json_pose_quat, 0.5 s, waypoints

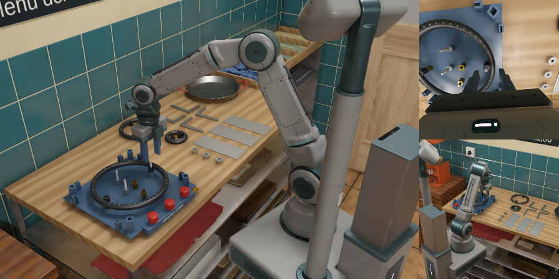R 512 235 101, 1 0 -100, 23 -97 0, 45. Base. Camera -450 825 845, 64 -56 -53, -65 -76 0
{"arm": {"position": [0.512, 0.235, 0.101], "rotation": [0.001, -0.993, -0.115, -0.003], "gripper": 0.045}, "base": [0.000, 0.000, 0.000]}

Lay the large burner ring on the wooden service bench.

{"arm": {"position": [0.513, 0.236, 0.060], "gripper": 0.047}}
